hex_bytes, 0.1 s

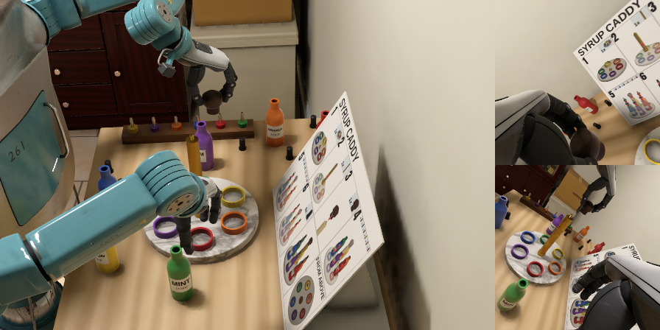R -108 779 773, 0 100 0, 33 0 94, 59, tips 15 10 124, 21 84 125, 4 84 125. L -99 755 1125, -4 100 9, -92 0 -39, 33, tips 15 -22 124, 24 -71 125, 6 -70 125. Base. Camera 1026, -2 64 77, 100 4 0

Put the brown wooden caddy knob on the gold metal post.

80080080080080080060A80080080080080080080080080082A8487CB7F27FC76DCF8800800800800800800800800800800800800
